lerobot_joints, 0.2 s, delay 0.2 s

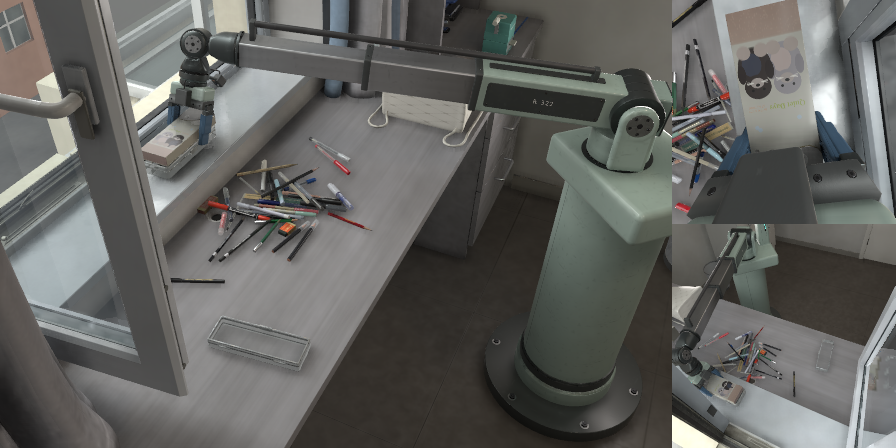R joints 27 95 226 268 22 -88 -72, 995 -383 136, 28 29 -92, 71 -70 0, 77. Camera 1115 1065 1059, -25 -72 -65, -95 33 0
{"j1.pos": 26.8, "j2.pos": 95.0, "j3.pos": 225.9, "j4.pos": 268.2, "j5.pos": 22.5, "j6.pos": -87.7, "j7.pos": -71.8, "grip.pos": 82}

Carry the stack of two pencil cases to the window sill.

{"j1.pos": 26.8, "j2.pos": 94.7, "j3.pos": 225.9, "j4.pos": 268.1, "j5.pos": 22.5, "j6.pos": -87.5, "j7.pos": -71.9, "grip.pos": 70}
